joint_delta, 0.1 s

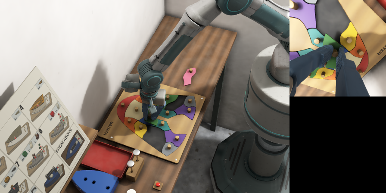R joints -39 41 101 -3 34 115, 487 357 56, 7 2 -100, 96 28 7, 13. Torso joints 173. Camera 76 1197 1336, 28 -56 -78, -92 -39 -5

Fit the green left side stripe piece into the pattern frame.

R456511473492517607496
